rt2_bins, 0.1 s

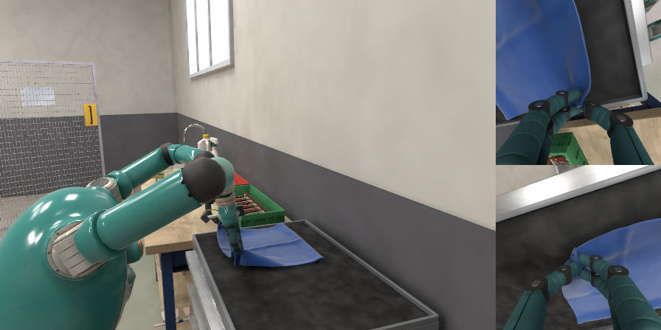R 460 -83 1014, 19 -1 -98, 22 97 3, 0, tips 0 -7 146, 12 7 148, -12 7 145. L 466 139 1020, 22 0 -98, -89 41 -20, 0, tips 0 6 145, 12 -4 147, -12 -1 147. Camera 203 -1064 1469, 28 94 -19, 96 -29 -2

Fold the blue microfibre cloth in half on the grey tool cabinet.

0 116 128 122 128 135 127 255 128 128 128 128 128 128 128 128 128 116 128 121 130 135 122 255 128 128 128 128 128 128 128 128 128
